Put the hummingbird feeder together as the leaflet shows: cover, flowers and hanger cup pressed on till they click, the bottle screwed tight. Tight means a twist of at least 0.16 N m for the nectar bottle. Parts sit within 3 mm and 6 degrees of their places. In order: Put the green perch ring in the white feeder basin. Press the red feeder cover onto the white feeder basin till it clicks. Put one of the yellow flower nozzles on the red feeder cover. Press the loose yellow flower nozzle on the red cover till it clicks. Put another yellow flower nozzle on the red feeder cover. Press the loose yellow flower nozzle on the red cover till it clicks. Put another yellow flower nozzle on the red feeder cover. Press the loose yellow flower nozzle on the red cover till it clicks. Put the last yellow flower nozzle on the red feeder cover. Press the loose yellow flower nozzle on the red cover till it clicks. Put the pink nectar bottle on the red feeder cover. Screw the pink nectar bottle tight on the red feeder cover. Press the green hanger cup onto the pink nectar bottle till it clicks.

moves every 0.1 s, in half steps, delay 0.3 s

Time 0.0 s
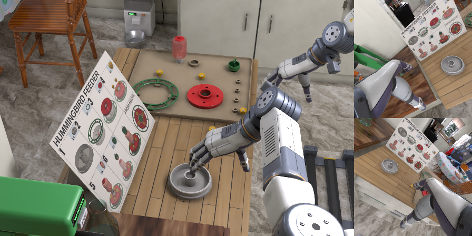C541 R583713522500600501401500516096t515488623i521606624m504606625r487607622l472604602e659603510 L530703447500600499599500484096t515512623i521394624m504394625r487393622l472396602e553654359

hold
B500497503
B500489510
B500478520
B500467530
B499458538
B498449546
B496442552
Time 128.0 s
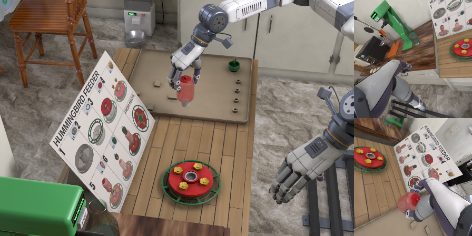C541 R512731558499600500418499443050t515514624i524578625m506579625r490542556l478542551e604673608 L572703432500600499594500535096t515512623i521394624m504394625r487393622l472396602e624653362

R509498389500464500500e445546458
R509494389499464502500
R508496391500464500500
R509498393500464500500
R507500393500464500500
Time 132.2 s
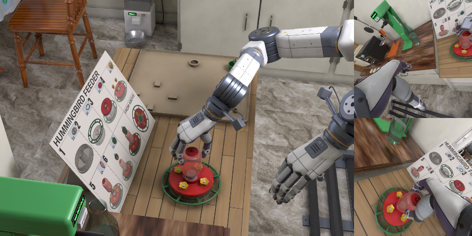C541 R516741490498600499403498478050t515514624i524578625m505579625r490543556l478542551e573704574 L572703432500600499594500535096t515512623i521394624m504394625r487393622l472396602e624653362

R500508500499598497500
R502510496499598497500
R504510497499596497500
R502508501501598498500
R500508504499600497500t502530493m500483496
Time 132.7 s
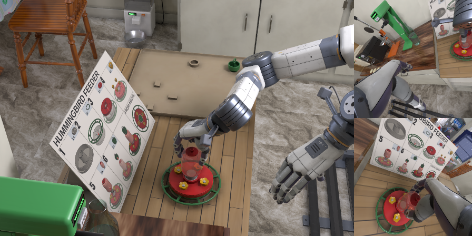C541 R515741490498600498421500561050t516514624i524578625m505579625r490543556l478542551e567713553 L572703432500600499594500535096t515512623i521394624m504394625r487393622l472396602e624653362

R499506502499590497500
R499506502499574497500
R502506501499548497500
R502506501
hold
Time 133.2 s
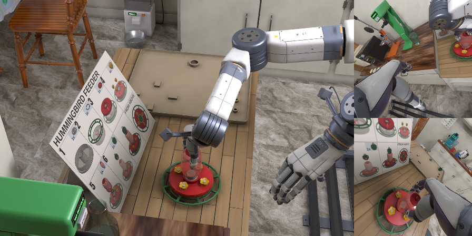C541 R515741490496600500492500600050t516514624i524578625m505579624r490543556l478542551e555686539 L572703432500600499594500535096t515512623i521394624m504394625r487393622l472396602e624653362

hold
R502502501500500496500t500521497i499489499m500490499e499486497
R501498503500500491500t500505500i500497500m500497500e499480497
R502498501499496493500t500499500i500502500m500501500e498480499
R503500499499488497500t500497500i500504500m500504500e498478504
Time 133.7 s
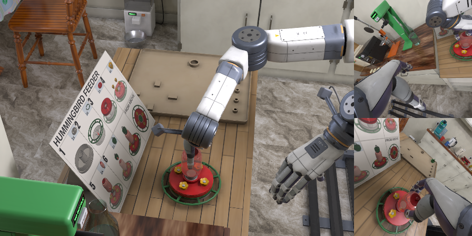C541 R515741490497600500507500600050t516514624i524578625m506579624r490543556l478542551e554682535 L572703432500600499594500535096t515512623i521394624m504394625r487393622l472396602e624653362

R500500500500468500500t500494500i500507500m500507500r500499501l500500501e497460510
R500498500500444500500t499492500i500509500m500509500r500498504l501498503e499454521
R499498502500420500500t499495500i500506500m500505500r500497505l500499503
R497498501498402499500t499499500m501502500r500499506l501498505e508468562
R500502500500394500500l500500503
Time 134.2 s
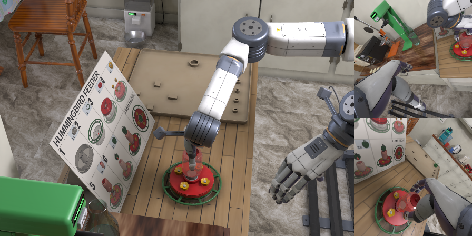C541 R515741490500600500490500600062t516507624i524584626m506584625r490542556l478542552e554675535 L572704432500600499594500535096t515512623i521394624m504394625r487393622l472396602e624653362

R499500497500392500500t500502500r500500502l500500503
R501500498500392500500t500501500r500500502l500500502
R500498500497392501500
R500500500497392501500r500500502l500500501e536494591
R500500500497394501500r500500502l500500501
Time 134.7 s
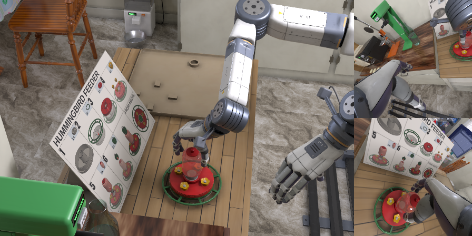C541 R515741490501600501421500561068t515505624i524588626m507588625r490541563l478540557e556668551 L572703432500600499594500535096t515512623i521394624m504394625r487393622l472396602e624653362

R498498499498400499500
R500500500498408499500l501499501e529496550
R498500499497418501500
R498498499497430501500
R496498500498438499500
